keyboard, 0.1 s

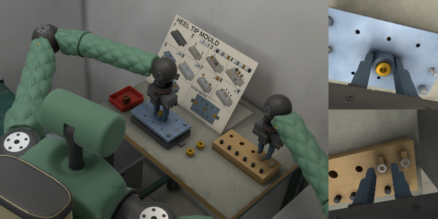R 419 1217 1172, -1 100 0, 69 0 -72, 26. L 59 1219 1345, 0 100 0, 68 0 -73, 34. Camera 1283, 4 66 75, 100 -6 0

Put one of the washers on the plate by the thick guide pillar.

L> f2 x10
